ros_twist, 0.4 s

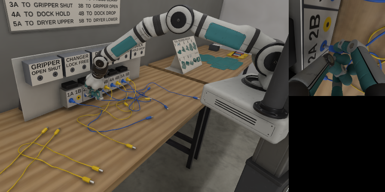R 718 425 70, 40 9 -91, -86 38 -34, 28, tips 0 29 99, 8 -8 144, 16 22 108, -5 8 144, 14 5 118. Base. Camera -252 791 593, 71 -54 -45, -57 -82 9

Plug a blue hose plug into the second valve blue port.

twist: {linear: {x: -0.007, y: -0.005, z: 0.003}, angular: {x: 0.00, y: 0.00, z: 0.00}}
gripper: {position: 0.026}
thumb: {thumb_x: 0.000, thumb_y: 0.000, thumb_z: 0.000}
index: {index_x: 0.000, index_y: 0.000, index_z: 0.000}
middle: {middle_x: 0.000, middle_y: 0.000, middle_z: 0.000}
ring: {ring_x: 0.000, ring_y: 0.000, ring_z: 0.000}
little: {little_x: 0.000, little_y: 0.000, little_z: 0.000}
cmd_vel: {linear: {x: 0.000, y: 0.000}, angular: {z: 0.000}}
